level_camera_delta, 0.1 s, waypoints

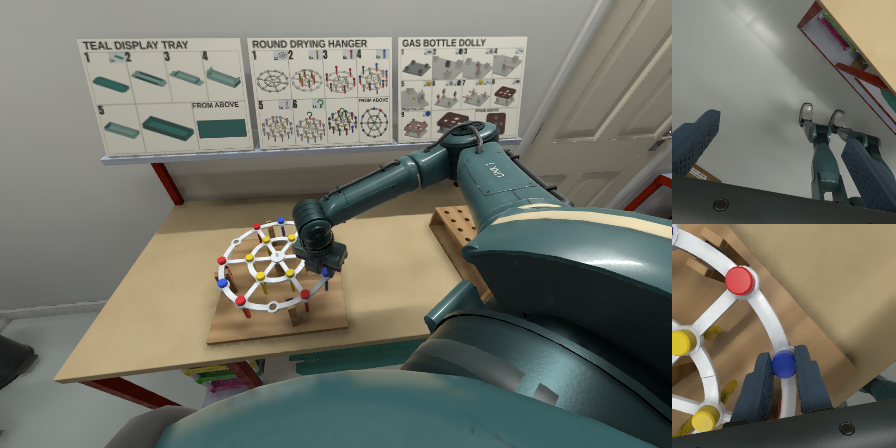R -26 471 350, 9 98 19, 92 -1 -40, 20. L -545 251 -26, 0 100 0, 79 0 61, 110. Base. Head -37 42. Camera 1413, 0 66 75, 100 0 0

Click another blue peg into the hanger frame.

R500510501500500501480 L500501501500500500500 B500500500 E504501
